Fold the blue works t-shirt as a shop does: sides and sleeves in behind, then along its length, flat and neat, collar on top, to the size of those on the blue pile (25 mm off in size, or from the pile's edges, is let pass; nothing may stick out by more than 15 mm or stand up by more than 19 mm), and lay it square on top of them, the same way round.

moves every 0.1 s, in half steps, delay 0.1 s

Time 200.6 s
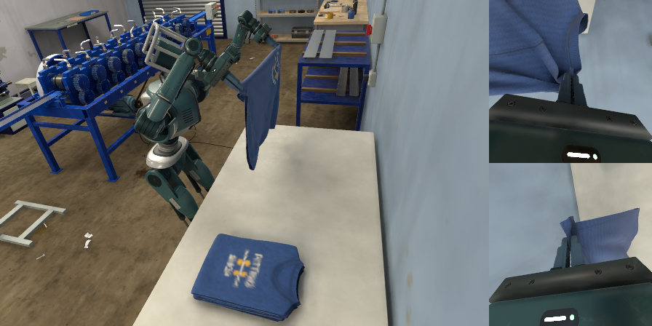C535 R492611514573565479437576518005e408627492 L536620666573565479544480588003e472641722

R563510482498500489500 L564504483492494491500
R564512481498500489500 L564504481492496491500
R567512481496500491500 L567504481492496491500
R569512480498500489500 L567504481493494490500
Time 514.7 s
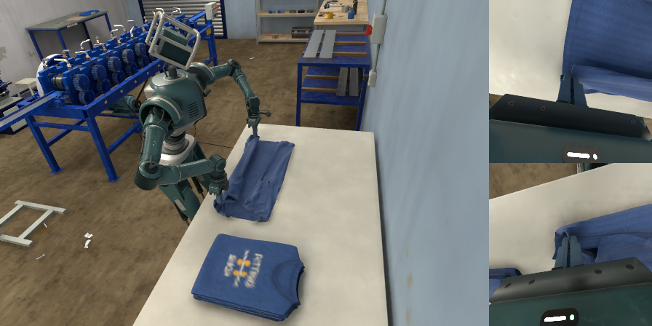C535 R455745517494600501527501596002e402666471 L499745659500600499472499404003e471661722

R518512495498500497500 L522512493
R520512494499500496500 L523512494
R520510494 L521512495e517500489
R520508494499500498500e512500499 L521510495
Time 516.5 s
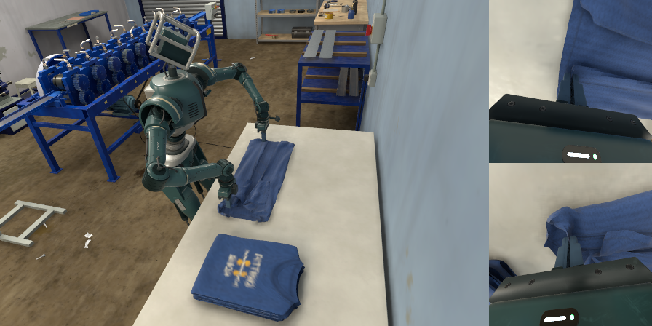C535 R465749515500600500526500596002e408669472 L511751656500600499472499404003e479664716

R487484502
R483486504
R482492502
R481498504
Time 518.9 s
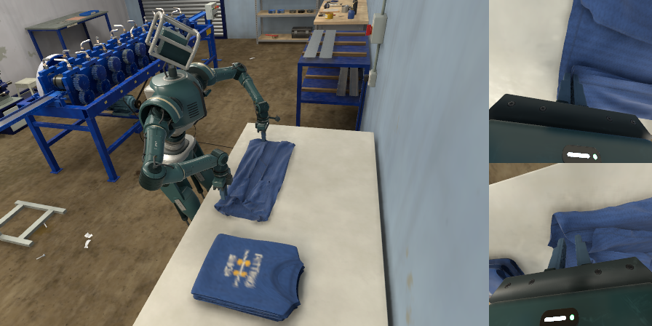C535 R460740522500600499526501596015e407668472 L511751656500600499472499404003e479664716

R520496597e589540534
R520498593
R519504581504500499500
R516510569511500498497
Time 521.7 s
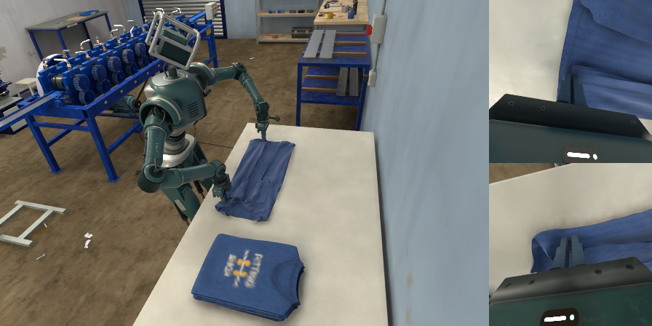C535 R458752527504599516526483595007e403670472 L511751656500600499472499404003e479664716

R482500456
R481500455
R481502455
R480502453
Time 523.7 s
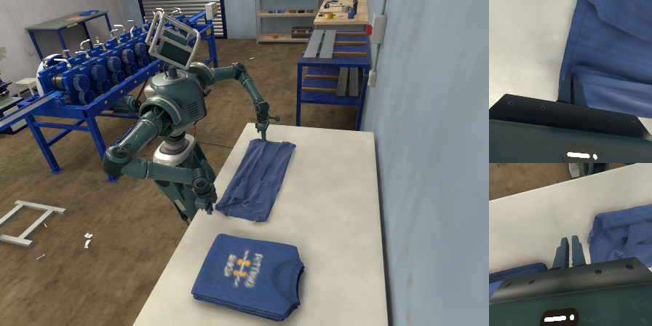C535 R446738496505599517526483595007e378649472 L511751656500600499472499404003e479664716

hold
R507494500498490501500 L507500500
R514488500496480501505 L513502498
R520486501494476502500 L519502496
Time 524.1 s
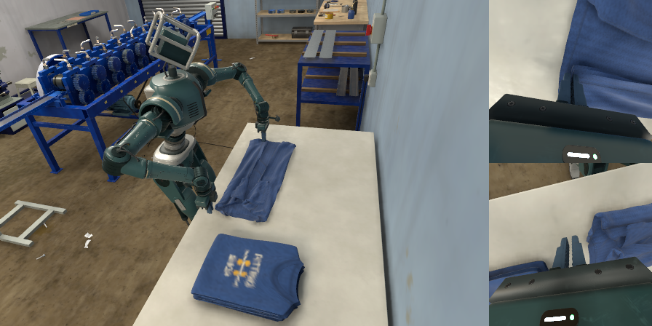C535 R447737496504599516523483596007e379649472 L512751656500600499472499404003e479664715

R522484500494474502500 L519502496
R524482500493472500500 L519502496
R527480504493468500500 L517502496500500500515
R529480507493466500500
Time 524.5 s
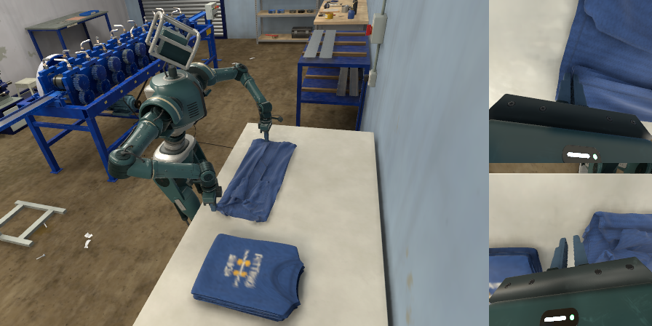C535 R452733496501599512504488599012e383652471 L516751655500600499472499404003e481664713

R532480507493466500500 L503500501
R533482509493464500500
R534480511493464497503
R536480514493464497500 L501492502
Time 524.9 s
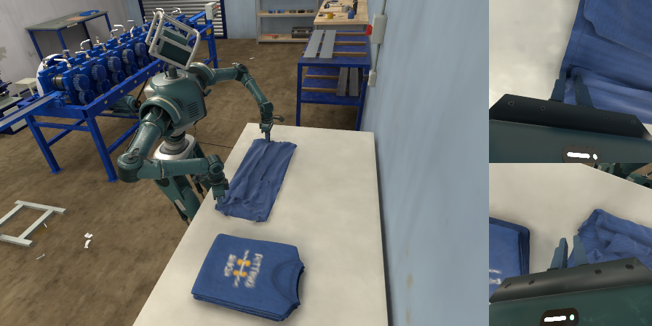C535 R458729498498600506477494597012e390657470 L517751655500600499472499404018e481665713

R536482517494462499503e542510498 L501482504499500498504
R538484517496462498500 L499476506498500497500
R541484521496464498500 L498474504498500497506
R540488523496464498500 L499474503
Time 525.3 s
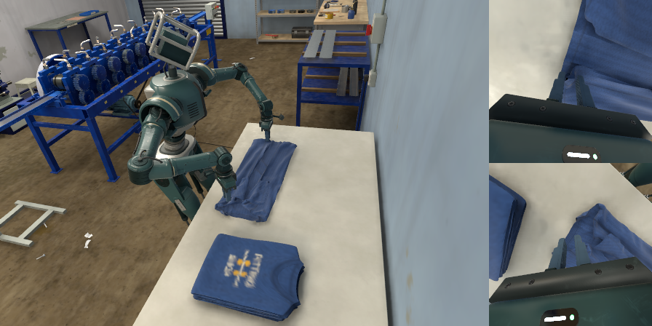C535 R467725501499600501451498587017e399659470 L517748656501600498472499404022e480663715

R540490523499464498505 L497476502501500497503
R541492525500466500500 L496478501499500496500
R542494527500466500500 L494478499499500496503
R543496531502466499500 L492480496498500497500
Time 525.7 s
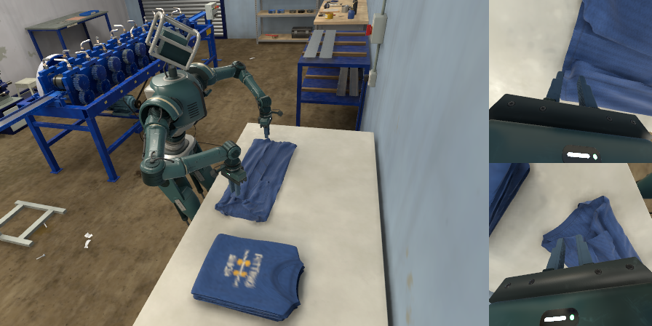C535 R476722506500600500429500570022e410662471 L516743656504600498472499404027e478661717

R544496536502468499505 L491480494498500497500
R544496540502470499500 L487480492499500496500
R545496542502470499500 L484480487499500496505
R545496545503470498500 L482480481498500497500
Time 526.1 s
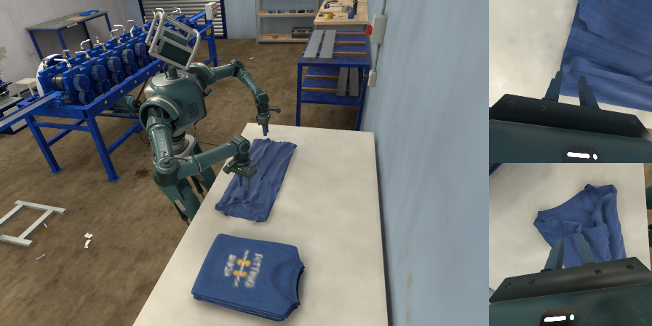C535 R485721514500600501414500551027e421665474 L514738655507600497472499404030e476660719

R544496547503472498505 L481482479498500497500
R543498548503474498500 L478484479499498496500
R543498548503476498503 L476484475499498496505
R541498550503478498500 L474486472498500497500
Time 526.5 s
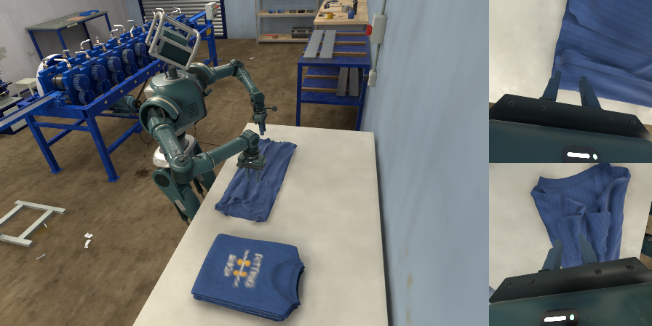C535 R495721525501600503405500531032e433667480 L510734651510599496472499404035e476659719

R539498551503480501500 L473490470498502497500
R538498549503480501500 L473492470499500496500
R537500547503482498504 L473492470499500496503
R535500544503484498500 L474494472e517500486
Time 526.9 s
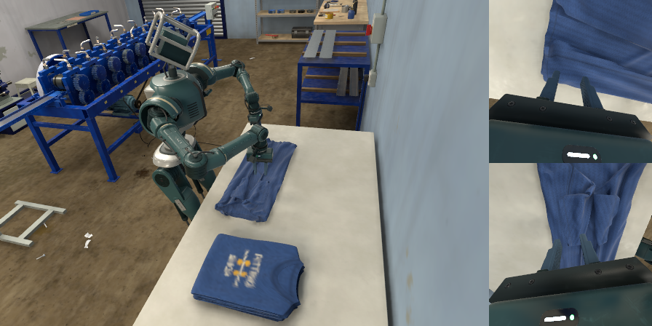C535 R504720536500600505401499515035e444669487 L504731644514599495472499404040e478660717

R531500542504486499500 L476498472499500498500
R529500539504488499500 L479498473498500497500
R524500532502490499500 L480500477
R514498520500494500500 L488500489
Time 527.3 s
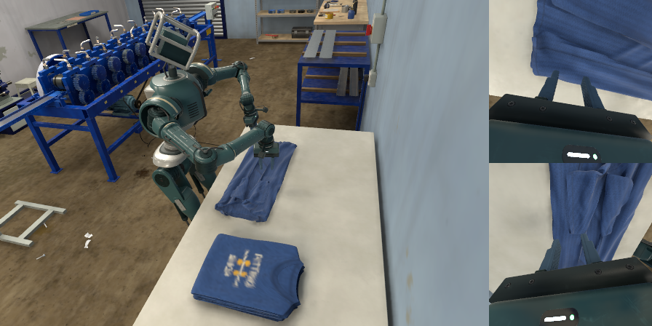C535 R511720545500600508400500504039e452669494 L499731638516598494472499404043e481661714

R505498507500498500500
R500500500 L500500500
hold
hold
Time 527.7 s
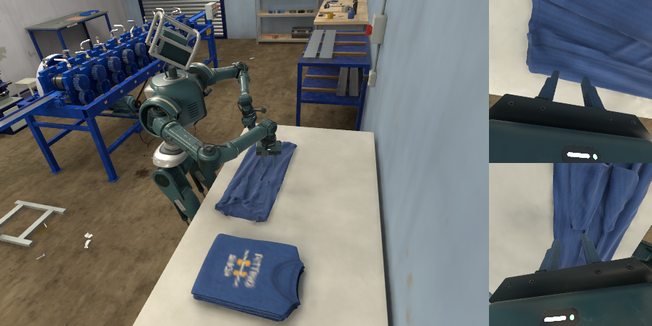C535 R513720548500600508400500501039e454669496 L497731637517598494472499404043e482662713

hold
B500502500
B500506500
L500500500 B500511500
B500516500
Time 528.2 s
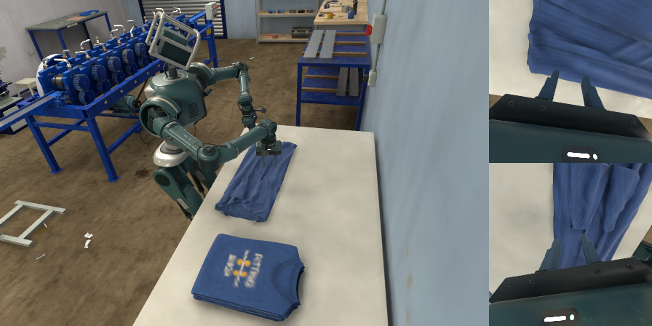C535 R513720548500600508400500501039e454669497 L497731637517598494472499404043e482662714

B500522500
B500526500
B500530500
B500532500
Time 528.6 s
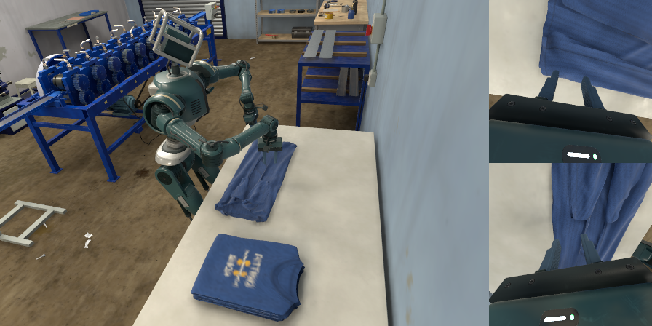C535 R515720557500600508400500501039e457669506 L500731646517598494472499404043e485662723

B500534500
B501535500
B501535500
B500535500
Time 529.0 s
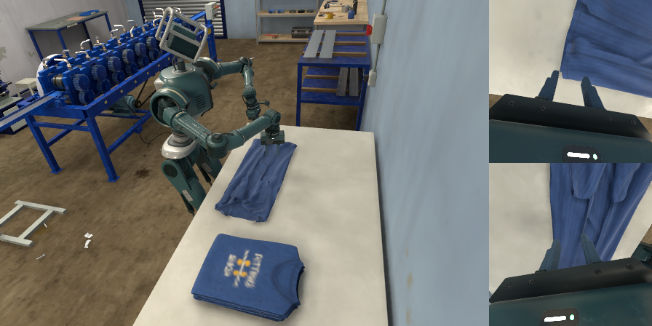C535 R519720572500600508400500501039e461669520 L504731661517598494472499404043e489662737

B500533500
B500529500
B500525500
B500521500
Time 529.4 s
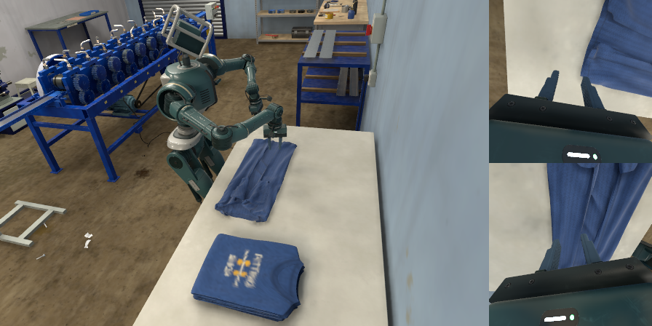C535 R523720586500600508400500501039e465669534 L508731675517598494472499404043e493662751

B500517500
B500512501
hold
hold
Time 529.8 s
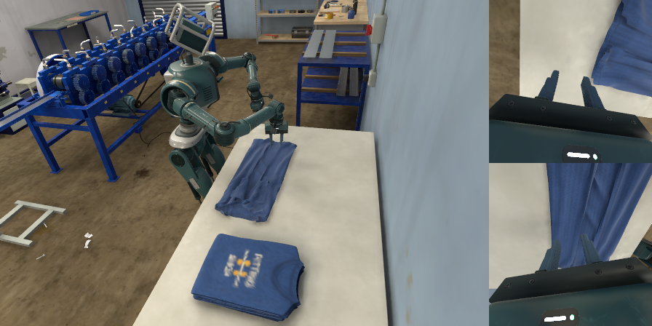C535 R525720593500600508400500501039e467669542 L510731682517598494472499404043e495662759

hold
hold
hold
hold
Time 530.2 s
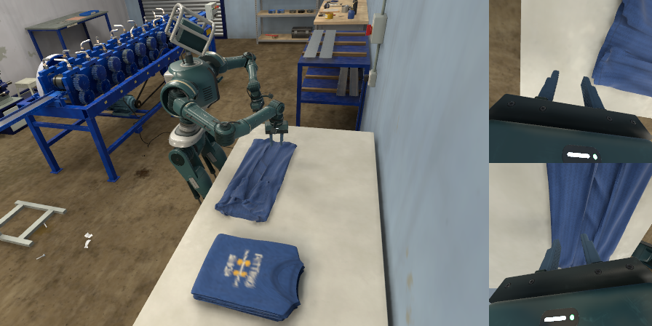C535 R525720593500600508400500501039e467669542 L510731682517598494472499404043e495662759

B502505500
B504514500
B506522500
B507527500
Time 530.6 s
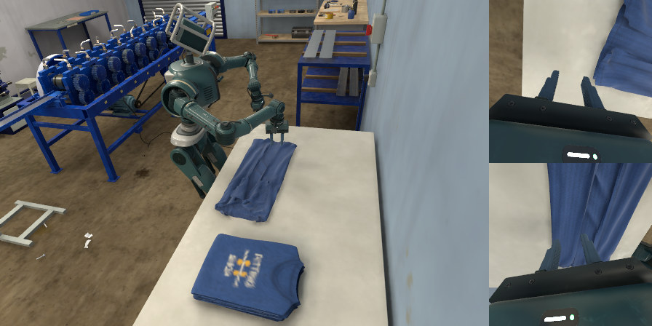C535 R527720595500600508400500501039e468669544 L511730684517598494472499404043e496662761

B508528500
B508526500
B506521500
B503513500
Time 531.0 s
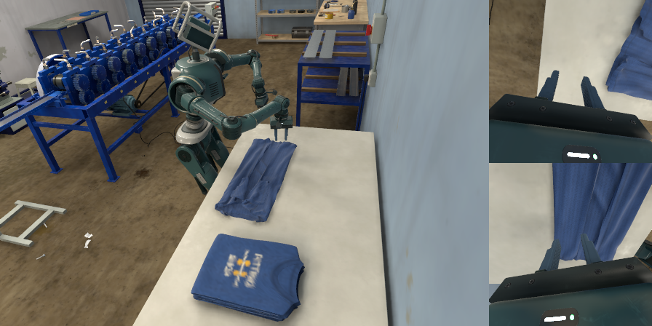C535 R533720606500600508400500501039e475669554 L518731695517598494472499404043e503662771

hold
hold
hold
hold
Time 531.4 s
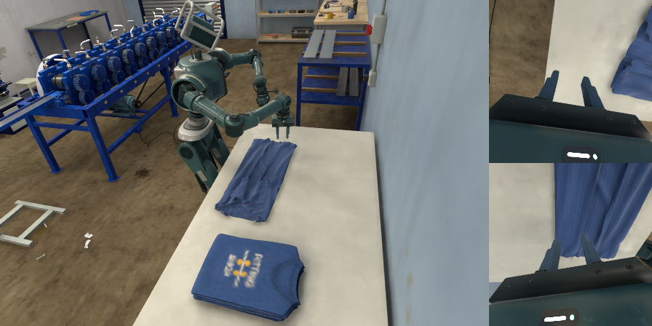C535 R535720609500600508400500501039e476669558 L519731698517598494472499404043e504662774

hold
hold
hold
R503500508500492500500 L497502492
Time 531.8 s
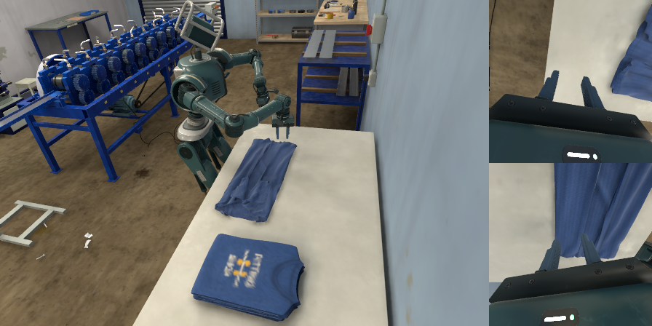C535 R535720609500600508400500501039e476669557 L519731698517598494472499404043e504662774

R506500515503484501503 L494504485
R508502519503478501500 L491504480
R509502520503476501500 L490504478500502500500
R510504522503474501500 L488506475
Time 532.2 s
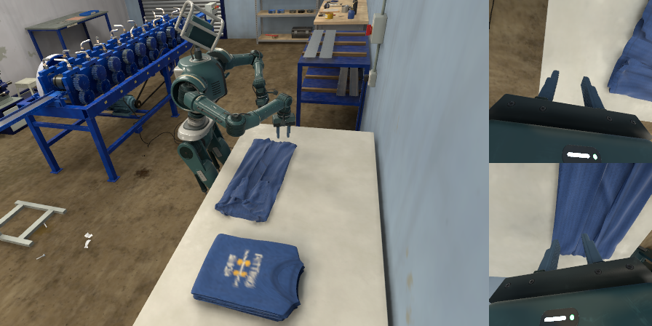C535 R536720612498600509401499488042e478669559 L518731694517598494472499404043e506663772

R511506524503472501500 L488508472
R511508527503470501500 L489506469
R512508528503468501500 L489506469500502500500
R513510530504466502500 L486508469
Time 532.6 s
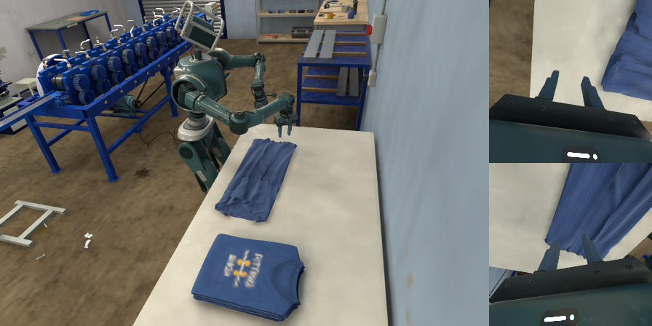C535 R538722618495599511406499466042e482670564 L515733688517598494471499404043e511666766

R513512533504466502500 L485508467
R513512533503466501500 L485508464500502500500
R514514531503466501500 L485506464
R514514531503468501500 L485506464e521508459
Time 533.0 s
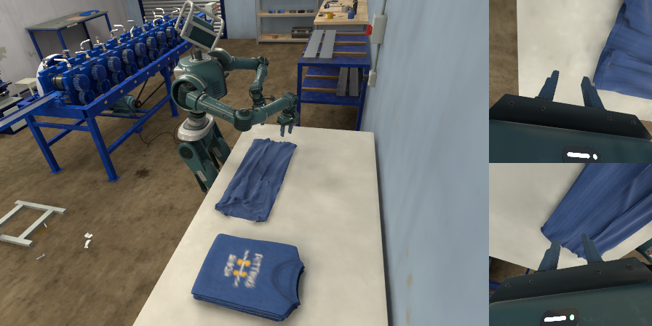C535 R541724625491599511418499443042e486670571 L512734681517598494470499405043e515670758

R514516534503468501500 L486508466500502500500
R515516533501468502500 L486508466
R514520531501468502500 L485508467
R513522530500470500500 L485506467498502501500
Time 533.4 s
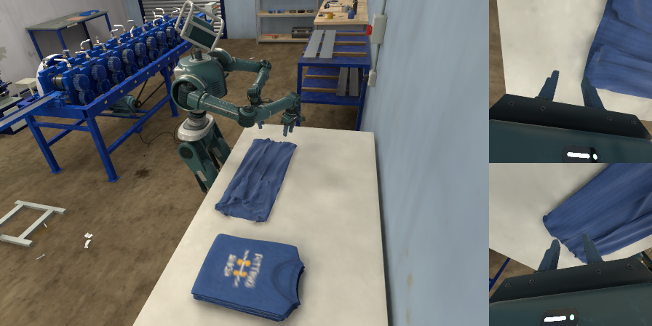C535 R545728632487599510435499424042e491670581 L509736673516598494469499405043e519673749

R512524528500472500500 L486506469
R512524528503474501500 L487506470
R512526528503476501500 L490506471
R510526525500478500500 L489506473500502500500
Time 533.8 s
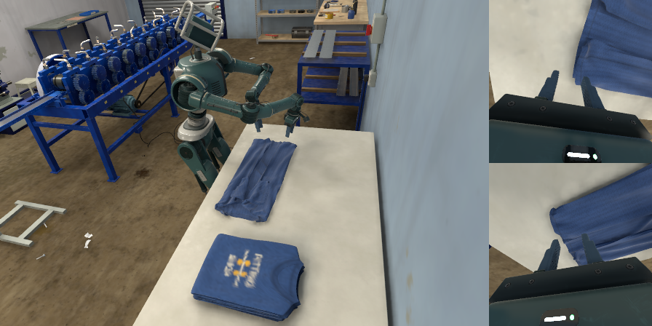C535 R547733638484598508452499412042e493671591 L506738666516598493468499405043e521676741

R509524523500480500500 L489506476
R509520520500482500500 L491504480
R508518516500486500500 L493504483
R506510508499492498500 L496502491
